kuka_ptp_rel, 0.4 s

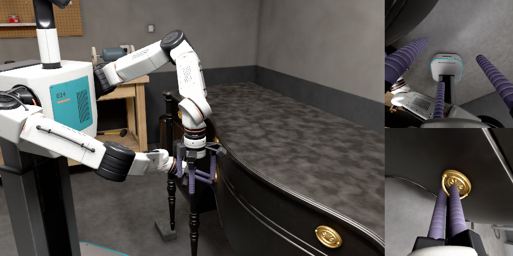R joints 69 -11 64 82 -23 79 -7, 548 316 755, 80 43 -42, 37 21 91, 10. L joints 117 12 57 86 98 79 -127, 615 -16 936, 0 0 -100, 26 -97 0, 111. Torso joints 709. Camera 990 -897 1476, -37 86 -35, 92 40 0

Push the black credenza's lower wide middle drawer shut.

R: GRIP(0.0)
L: PTP_REL {A1 0.00, A2 0.28, A3 -0.10, A4 0.19, A5 -0.08, A6 -0.08, A7 -0.07}
